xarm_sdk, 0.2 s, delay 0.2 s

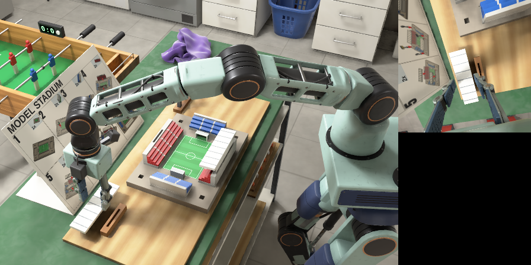R 700 159 88, 6 -2 -100, -94 34 -7, 55. Base. Camera 379 912 1016, 5 -74 -67, -100 -7 0
arm.set_servo_cartesian([699.9, 159.0, 87.7, -176.1, 0.3, -110.0])
arm.set_gripper_position(337)
base.move(0.0, 0.0, 0.0)

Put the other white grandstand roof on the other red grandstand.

arm.set_servo_cartesian([699.7, 158.9, 84.6, -176.0, 0.4, -110.0])
